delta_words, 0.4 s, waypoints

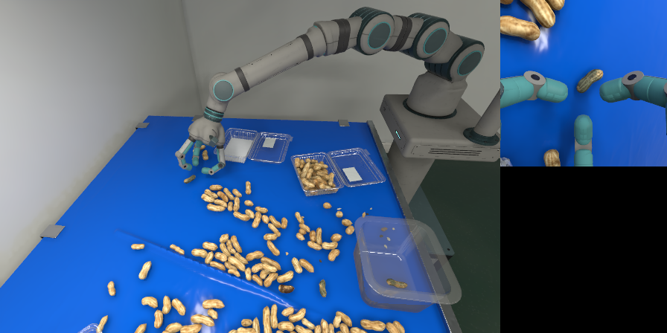R -209 548 608, -40 85 -34, -90 -30 32, 40, tips 0 -30 161, 26 15 161, -26 14 161. Camera 1384, -3 67 75, 100 5 0

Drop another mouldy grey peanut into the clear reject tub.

R left 30 down 30 near 25 open 1t500500500i500500500m500500500
